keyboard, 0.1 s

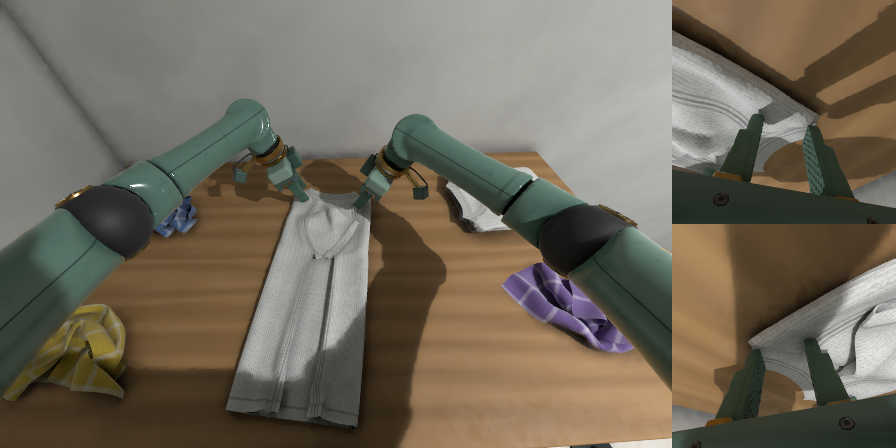R 65 466 472, -36 91 19, -45 0 -89, 36. L -84 464 495, 40 91 9, -23 0 97, 36. Base. Head 0 50. Camera 1285, 0 77 64, 100 0 0

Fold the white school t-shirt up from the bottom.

R> f4 L> f3
